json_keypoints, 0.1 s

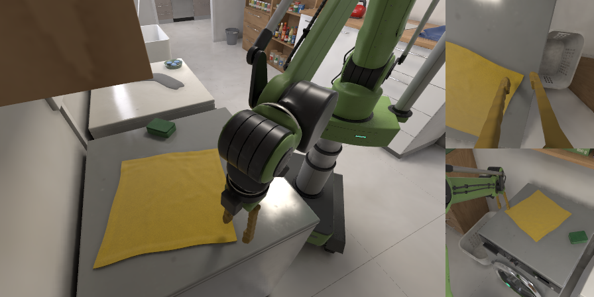R 741 -274 59, -2 -6 -100, 42 91 -6, 43. Camera 943 -226 496, -67 -27 -69, -36 93 -1
{"arm": {"points": [743.4, -266.8, 178.9, 727.6, -302.7, 61.2, 754.1, -245.2, 57.1]}}

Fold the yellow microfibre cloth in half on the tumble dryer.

{"arm": {"points": [744.3, -266.6, 172.7, 728.5, -302.6, 54.9, 754.9, -245.0, 50.9]}}
